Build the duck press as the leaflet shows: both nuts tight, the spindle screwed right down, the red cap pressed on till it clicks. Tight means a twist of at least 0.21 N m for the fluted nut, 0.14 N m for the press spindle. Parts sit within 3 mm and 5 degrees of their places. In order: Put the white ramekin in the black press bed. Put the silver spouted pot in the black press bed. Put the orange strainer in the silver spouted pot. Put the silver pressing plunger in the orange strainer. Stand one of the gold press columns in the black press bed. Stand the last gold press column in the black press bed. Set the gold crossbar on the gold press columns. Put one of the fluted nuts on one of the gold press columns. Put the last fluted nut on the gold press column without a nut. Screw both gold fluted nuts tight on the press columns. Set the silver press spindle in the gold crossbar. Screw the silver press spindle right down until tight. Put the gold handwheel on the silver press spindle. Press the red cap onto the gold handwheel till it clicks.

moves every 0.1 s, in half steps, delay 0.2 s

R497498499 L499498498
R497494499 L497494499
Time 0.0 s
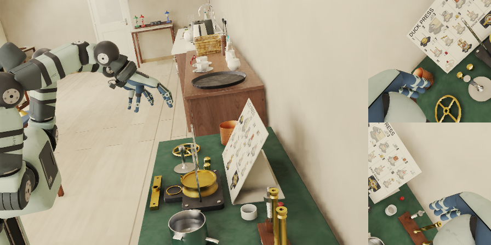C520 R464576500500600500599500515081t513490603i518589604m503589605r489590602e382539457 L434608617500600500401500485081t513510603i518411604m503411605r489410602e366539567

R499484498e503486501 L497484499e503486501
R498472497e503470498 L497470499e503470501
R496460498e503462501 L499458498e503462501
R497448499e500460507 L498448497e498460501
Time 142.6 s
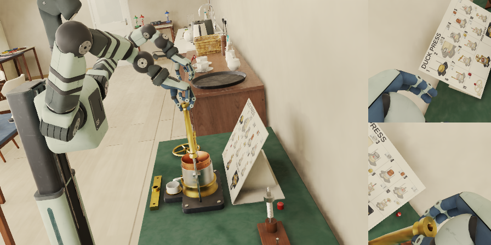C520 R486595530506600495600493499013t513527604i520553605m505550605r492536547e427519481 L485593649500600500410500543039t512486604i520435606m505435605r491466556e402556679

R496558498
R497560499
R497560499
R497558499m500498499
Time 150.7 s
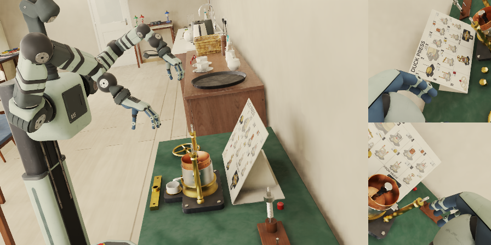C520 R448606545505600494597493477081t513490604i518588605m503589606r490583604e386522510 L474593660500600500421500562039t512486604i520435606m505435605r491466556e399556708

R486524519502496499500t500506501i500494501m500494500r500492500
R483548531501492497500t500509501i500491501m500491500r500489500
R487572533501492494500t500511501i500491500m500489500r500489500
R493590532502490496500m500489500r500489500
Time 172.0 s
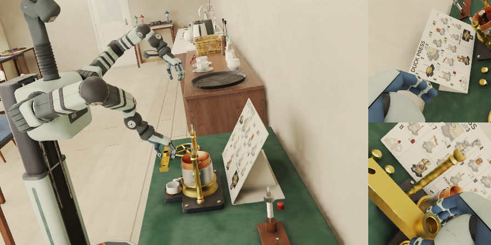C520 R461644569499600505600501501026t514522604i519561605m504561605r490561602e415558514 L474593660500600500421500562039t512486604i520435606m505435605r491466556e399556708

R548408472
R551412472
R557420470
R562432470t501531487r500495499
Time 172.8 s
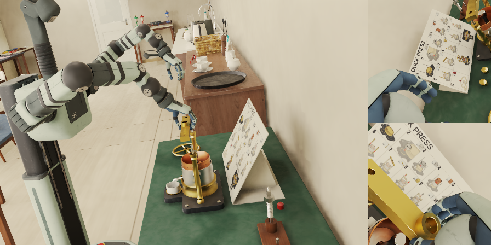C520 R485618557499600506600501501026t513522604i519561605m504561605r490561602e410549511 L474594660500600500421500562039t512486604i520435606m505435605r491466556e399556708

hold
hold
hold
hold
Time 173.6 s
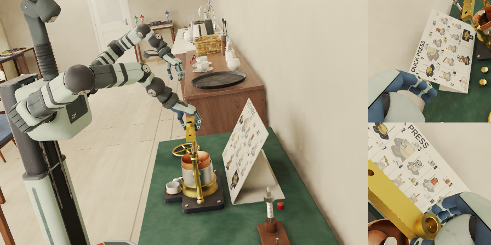C520 R486619556499600508600501501026t513522604i519561605m504561605r490561602e410551509 L474594660500600500421500562039t512486604i520435606m505435605r491466556e399556708

R496498498502500499500
hold
hold
hold
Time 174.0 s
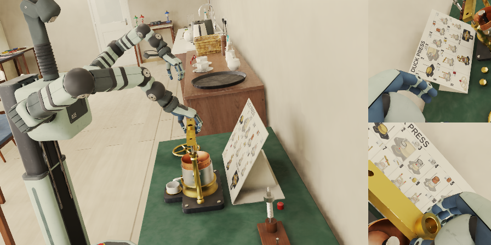C520 R486621556500599510600500501026t513522604i519561605m504561605r490561602e410552509 L474594660500600500421500562039t512486604i520435606m505435605r491466556e399556708

hold
R494490499
R494488499
R494488499
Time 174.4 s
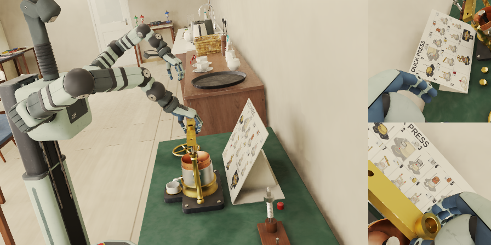C520 R486621556500599510600500501026t513522604i519561605m504561605r490561602e410552508 L474594660500600500421500562039t512486604i520435606m505435605r491466556e399556708

hold
hold
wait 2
R494492499500502500500
hold
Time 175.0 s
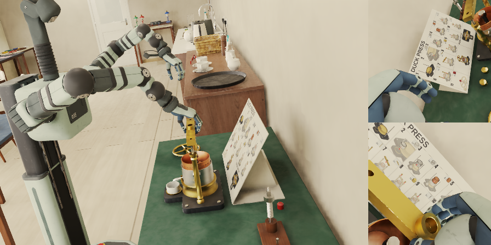C520 R486620556500599510600500501026t513522604i519561605m504561605r490561602e410552508 L474594660500600500421500562039t512486604i520435606m505435605r491466556e399556708

hold
hold
R497490499
R499488498
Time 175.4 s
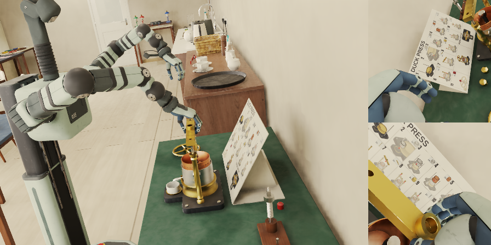C520 R486621556500600510600500500026t513522604i519561605m504561605r490561602e410552509 L474594660500600500421500562039t512486604i520435606m505435605r491466556e399556708

hold
R496490498
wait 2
R496496498
R494500499
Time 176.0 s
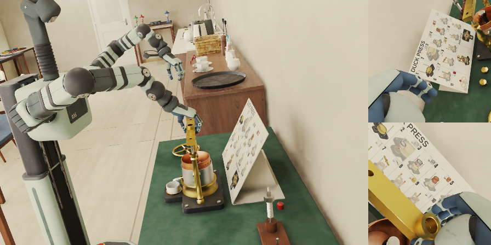C520 R486620556500600510600500500026t513522604i519561605m504561605r490561602e410552509 L474594660500600500421500562039t512486604i520435606m505435605r491466556e399556708

R494502499
R496500498
hold
hold
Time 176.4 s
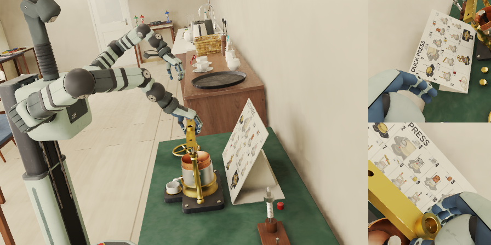C520 R486622556500599510600500500026t513522604i519561605m504561605r490561602e411553509 L474594660500600500421500562039t512486604i520435606m505435605r491466556e399556708

hold
R496498498502500499500
R496508498503500498500
R496510498
R497504499
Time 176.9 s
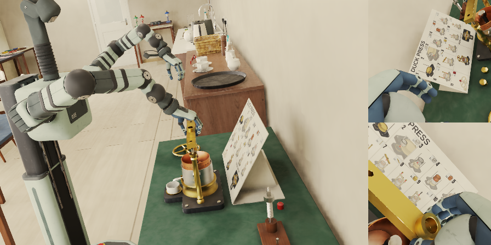C520 R486624556500599511600500500026t513522604i519561605m504561605r490561602e411554508 L474594660500600500421500562039t512486604i520435606m505435605r491466556e399556708

hold
hold
hold
Rt503531486i498482495r501494498
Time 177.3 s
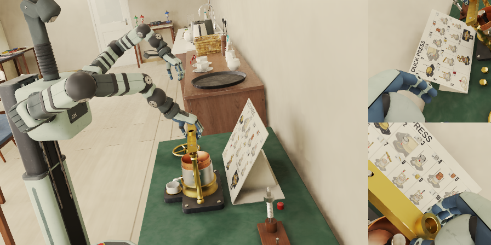C520 R486626556501599511600499500026t512522604i519561605m504561605r490561602e411555508 L474594660500600500421500562039t512486604i520435606m505435605r491466556e399556708

R496492498
R496500498
R494508499
R494508499
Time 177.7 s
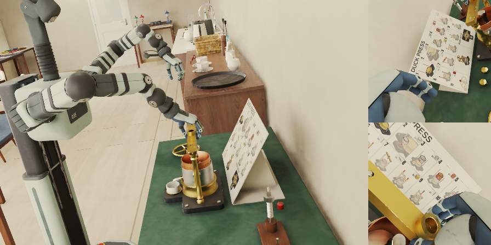C520 R486626556501599511600499500026t513522604i517561605m504561605r490561602e411555508 L474594660500600500421500562039t512486604i520435606m505435605r491466556e399556708

R497506499
hold
R496492498
hold
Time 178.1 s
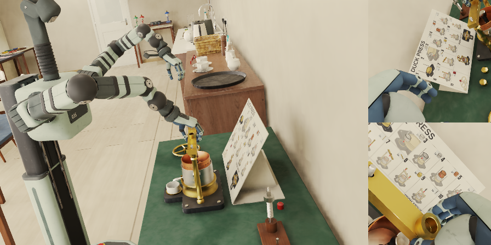C520 R486630556501599511600499500026t512522604i517561605m504561605r490561602e412557508 L474594660500600500421500562039t512486604i520435606m505435605r491466556e399556708

hold
hold
R496498498501500502500t502524491i500486497m500494499r500496499
Rt500509498i500495499m500498500r500499500
Rt500499500i500501500m500501500r500501500
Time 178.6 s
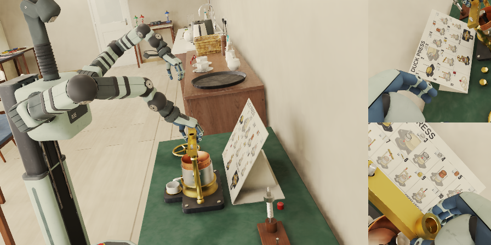C520 R486630556500599512600500500026t513522604i517561605m504561605r490561601e412557508 L474593660500600500421500562039t512486604i520435606m505435605r491466556e399556708

hold
Ri500501500m500501500r500501500
Rt500500499m500501500r500501500
Rt500498500i500503500m500503500r500503500
Rt500492500i500507500m500506500r500506500
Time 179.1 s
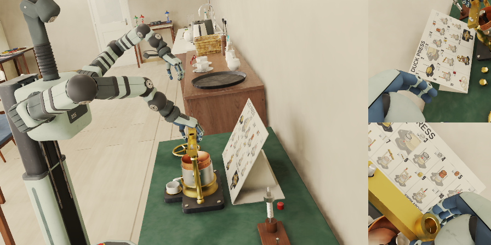C520 R486630556500599512600500500031t512520604i517563606m504564605r490563602e412557508 L474593660500600500421500562039t512486604i520435606m505435605r491466556e399556708

R497500499t500488500i500509500m500509500r500510500
Rt500491500i500506500m500506500r500507500
Ri500501500
Rm500499500r499500500
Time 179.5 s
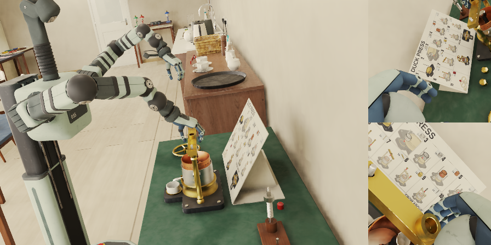C520 R486630556500599512600500500050t512509604i517572606m504572605r490572602e412557508 L474593660500600500421500562039t512486604i520435606m505435605r491466556e399556708

R496496498i500498500m500498500r499498500
R499480498
R499460498
R497450499
R494452499
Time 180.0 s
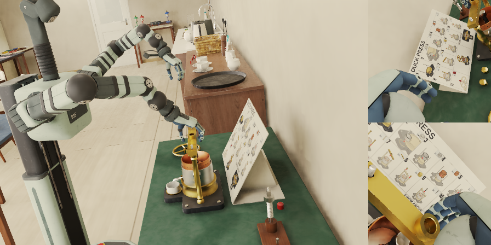C520 R486625556500599512600500500049t512508604i517570606m504570605r489570602e411554508 L474594660500600500421500562039t512486604i520435606m505435605r491466556e399556708

R496470498
hold
R499498498
hold
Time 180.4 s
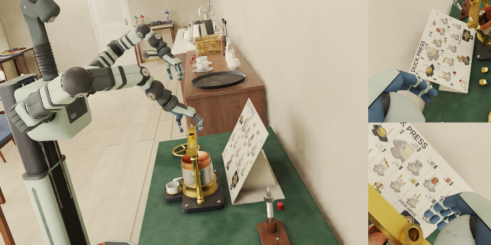C520 R486619556500599512600500500049t512508604i517570606m504570605r489570602e410551508 L473593660500600500421500562039t512486604i520435606m505435605r491466556e399556708

hold
hold
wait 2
R499500498
hold
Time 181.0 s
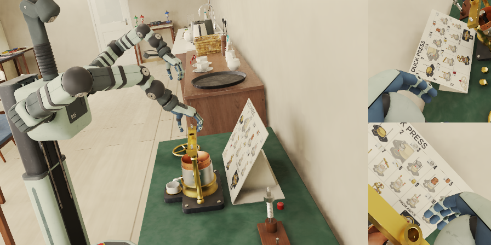C520 R486619556500599512600500500049t512508604i517570606m504570605r489570602e410551509 L474593660500600500421500562039t512486604i520435606m505435605r491466556e399556708

hold
hold
R497470499
R497442499
R497438499
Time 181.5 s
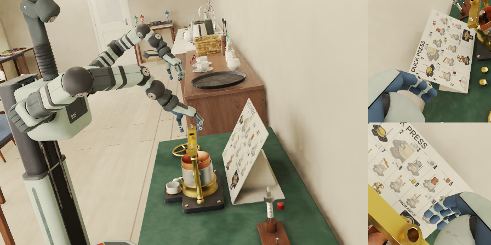C520 R486619556500599512600500500049t512508604i517570606m504570605r489570602e409550509 L474593660500600500421500562039t512486604i520435606m505435605r491466556e399556708

R496454501
R496474498
R498490497
hold
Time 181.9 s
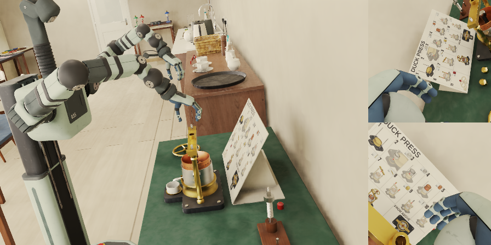C520 R486607556500599512600500500049t512508604i517570606m504570605r489570602e407544510 L473593660500600500421500562039t512486604i520435606m505435605r491466556e399556708

hold
hold
B505494505
B515485514
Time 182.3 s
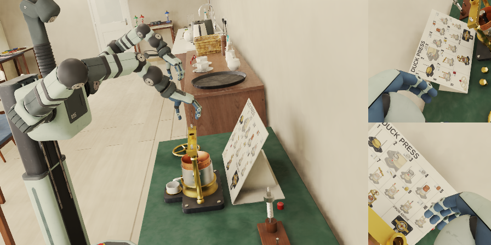C520 R486607556500599512600500500049t512508604i517570606m504570605r489570602e407544510 L474593660500600500421500562039t512486604i520435606m505435605r491466556e399556708

B525475524
B533468530
B539462535
B542459538
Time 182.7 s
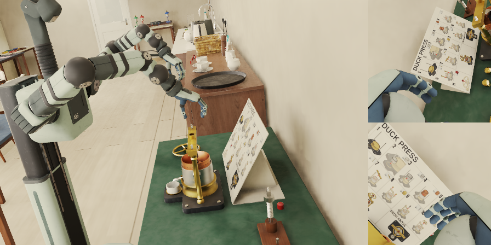C520 R498607553499599512600500508049t512508604i517570606m504570605r489570602e420545502 L477593656500600500417500555039t512486604i520435606m505435605r491466556e400555699

B541460538
B537464534
B532469529
B523477522
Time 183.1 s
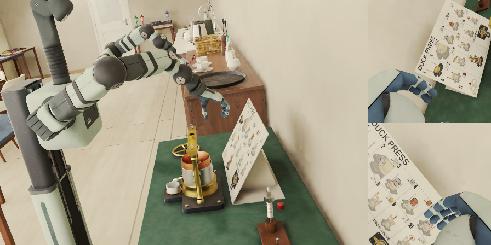C520 R516607550497599512598500519049t512508604i517570606m504570605r489570602e445544491 L484594650500600500411500545039t512486604i520435606m505435605r491466556e401556685

B514487513
hold
hold
hold
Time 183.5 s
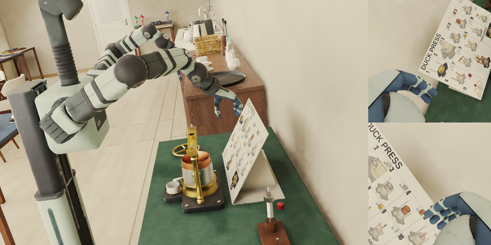C520 R521607550497599512597500523049t512508604i517570606m504570605r489570602e454544488 L486593648500600500409500543039t512486604i520435606m505435605r491466556e402556679

hold
hold
hold
hold
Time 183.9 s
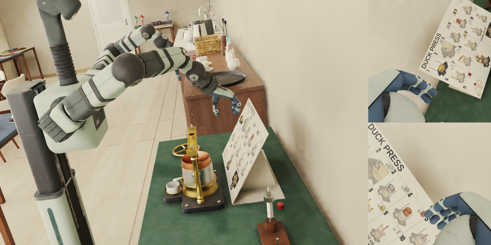C520 R521607551497599511597500523049t512508604i517570606m504570605r489570602e454544488 L485593649500600500409500543039t512486604i520435606m505435605r491466556e402556679

hold
hold
hold
R489492469 L499518477t500503500i500497500m500497500e508510502
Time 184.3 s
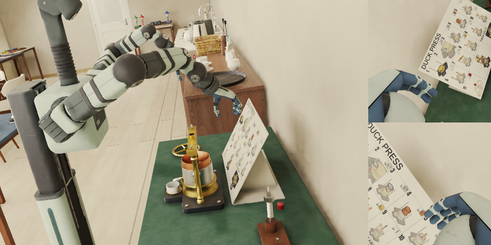C520 R521607550497599511597500523049t512508604i517570606m504570605r489570602e454544488 L485593649500600500409500543039t512486604i520435606m505435605r491466556e402556679

R477484441 L501540456500502500500t500505500i500495500m500495500e517520503
R468476418499498498500 L507556439t500505500e524518500
R464472408497494499500 L514564428500504500500e533504495
R462472405494490499500 L517572425
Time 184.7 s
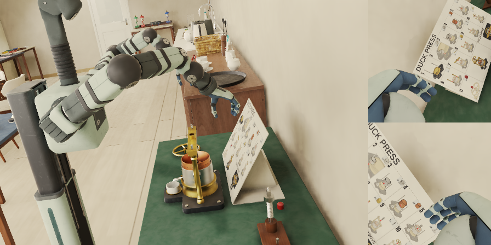C520 R517604540498599511597499523049t512508604i517570606m504570605r489570602e449543477 L487601641500600500410500543047t512490604i520431606m505431605r491466556e405559680

R462474405492486498500 L519576429499504498500
R460474406492486498500 L520580433
R458472407492486498500 L519584436502502499500
R457476408492486498500 L515582441502504499500
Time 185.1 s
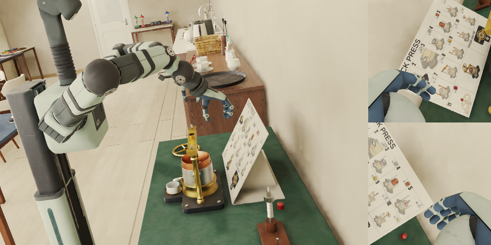C520 R509598518499600506595499532049t512508604i517570606m504570605r489570602e437541460 L491619625499600500411499546049t512491604i520430606m505430605r491466556e415557676

R457480408493486497500e443520442 L513582445499504498500
R456482407494490499500e443528445 L514586447
R457484406497496499500e444530451 L514590449499504498500
R456486404 L511596456
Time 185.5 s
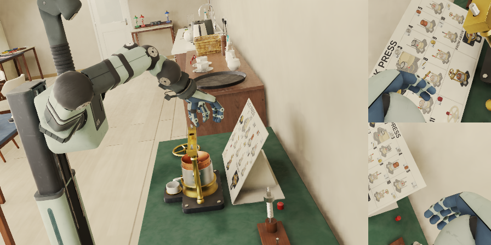C520 R500593498500600501591499541049t512508604i517570606m504570605r489570602e424546446 L495637613499600500412499548049t512492604i520430606m505430605r491466556e429558670

R456490407 L508596463
R457496408498500501500 L505598472501504497500
R461502411 L502596482
R468510425 L496584491
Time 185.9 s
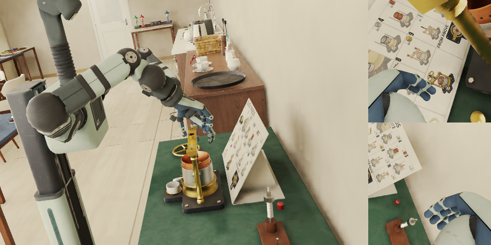C520 R490592476501600500591499542049t512508604i517570606m504570605r489570602e410554437 L497659604500600500414500550049t512492604i520430606m505430605r491466556e443567662

R477512445 L492562496499502498500
R486506473 L494534499
R494500495
L498500504
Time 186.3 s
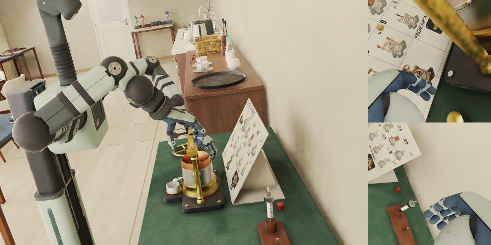C520 R486594463500600500591500542049t512508604i517570606m504570605r489570602e405560433 L496673602500600500414500551049t512492604i520430606m505430605r491466556e447576658

hold
hold
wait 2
R499498503
hold
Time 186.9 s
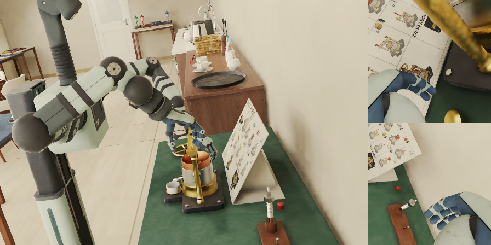C520 R486594464500600500591500542049t512508604i517570606m504570605r489570602e405560433 L496674602500600500414500551049t512492604i520430606m505430605r491466556e447576658

hold
hold
L496514505
L495530511
L494532509
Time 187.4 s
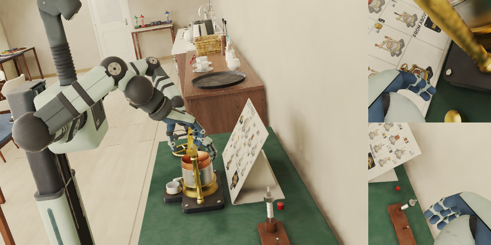C520 R486594464500600500591500541049t512508604i517570606m504570605r489570602e405560433 L496674602500600500414500551049t512492604i520430606m505430605r491466556e447577658

L496530505
L499528503
L498526501e502524496
L498516501
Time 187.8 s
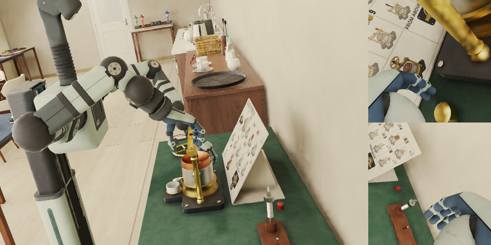C520 R486594464500600500591500542049t512508604i517570606m504570605r489570602e405560433 L496681604500600500414500551049t512492604i520430606m505430605r491466556e448581657

L498504501500500500500
hold
hold
Lt500495500i500503500m500504500
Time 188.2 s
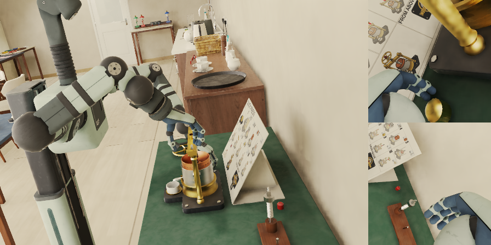C520 R486594464500600500591500542049t512508604i517570606m504570605r489570602e405560433 L496684604500600500414500551049t512492604i520430606m505430605r491466556e448583657

Lt500494500i500504500m500505500
Lt500494500i500504500m500505500
Lt500495500i500505500m500505500
Lt500496500i500505500m500505500
Lt500496500i500506500m500505500
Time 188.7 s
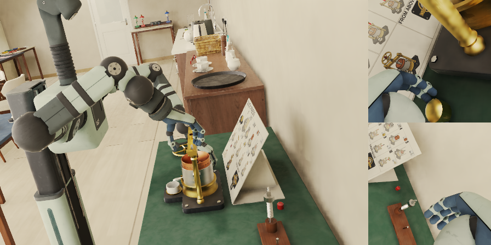C520 R486594464500600500591500542049t512508604i517570606m504570605r489570602e405560433 L496684604500600500414500551037t512485604i520435606m505436605r491466556e448583657

Lt500496500i500506500m500505500
Lt500496500i500506500m500505500
Lt500496500i500506500m500505500
Lt500496500i500506500m500503500
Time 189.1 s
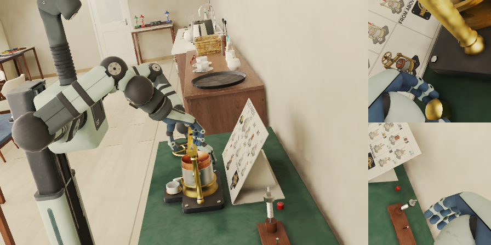C520 R486594464500600500591500542049t512508604i517570606m504570605r489570602e405560433 L496684604500600500414500551025t513481605i520443606m505443606r491466556e448583657

Lt500501500m500500499
Lt501492498i500504498m500504498r500500499
Lt501483495i499507497m500508497r500500497
R497498502
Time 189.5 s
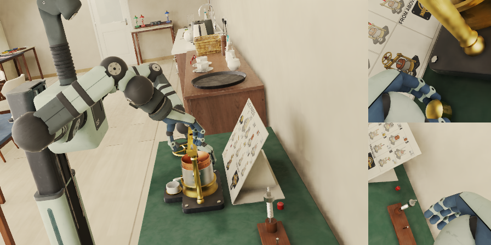C520 R486594464500600500591500542049t512508604i517570606m504570605r489570602e405560433 L496684604500600500414500551023t513481605i520446606m505443605r491466555e448583657

hold
L498494501t501485496r500500498
L498488501i499507498m499508497r500500498
L498474501r500500498
